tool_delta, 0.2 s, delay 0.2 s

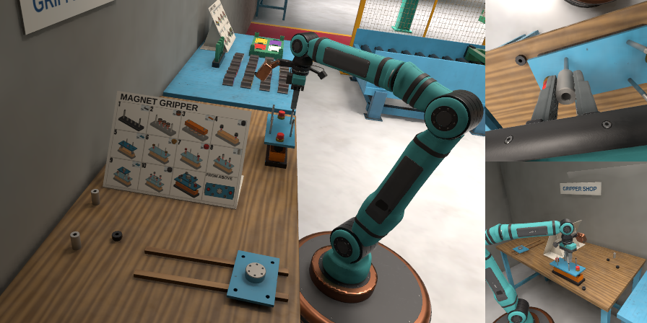R 260 562 1392, 0 100 0, -16 0 -99, 20. Base. Camera 745, 6 52 85, 99 -11 0

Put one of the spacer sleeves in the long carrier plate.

R500500558500500500480 B500500500
